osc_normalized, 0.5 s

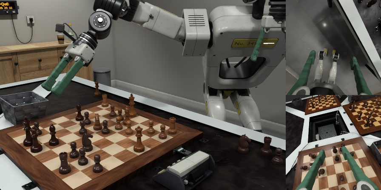R 710 -811 210, 46 -55 -70, -77 -64 0, 60. L 437 -29 246, -2 0 -100, 0 -100 0, 124. Camera 1500 -535 439, -95 0 -31, 0 100 -1

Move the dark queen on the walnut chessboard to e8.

done
